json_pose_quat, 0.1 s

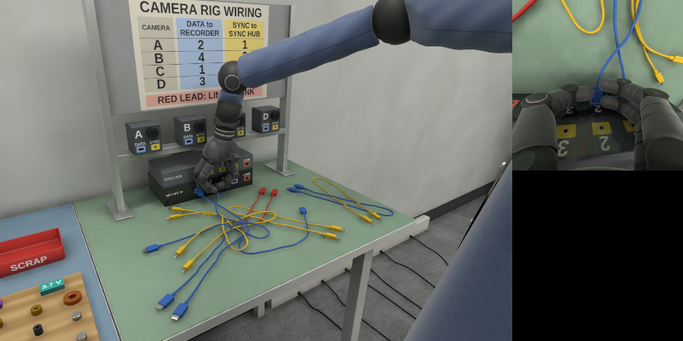R 952 -73 833, 11 16 -98, -6 99 15, 7, tips 0 -17 159, 15 10 161, -15 16 161. Base. Camera 63 336 1296, 78 -50 -38, -53 -85 2
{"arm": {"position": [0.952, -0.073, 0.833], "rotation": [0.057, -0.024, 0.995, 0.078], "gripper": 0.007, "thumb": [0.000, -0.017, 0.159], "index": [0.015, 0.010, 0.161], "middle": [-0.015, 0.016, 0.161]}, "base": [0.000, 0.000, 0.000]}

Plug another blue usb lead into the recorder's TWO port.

{"arm": {"position": [0.958, -0.072, 0.834], "rotation": [0.058, -0.024, 0.995, 0.078], "gripper": 0.000, "thumb": [0.000, 0.000, 0.148], "index": [0.015, -0.003, 0.153], "middle": [-0.015, 0.000, 0.152]}}
